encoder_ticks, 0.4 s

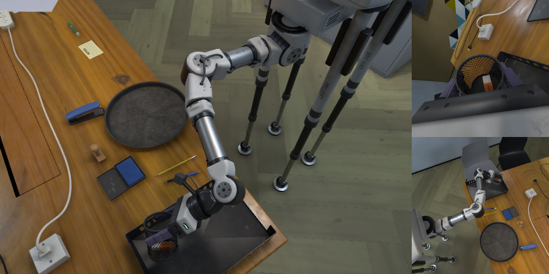R joints 11 102 -101 83 -137 86 -39, 931 222 192, 82 -31 -49, -57 -58 -59, 79. Torso joints 556. Camera 954 469 934, -34 -44 -83, -79 62 -1
2170,3208,894,2992,484,3023,1602,79,556

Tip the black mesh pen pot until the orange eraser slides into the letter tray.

2107,3151,915,2976,425,3106,1859,69,556
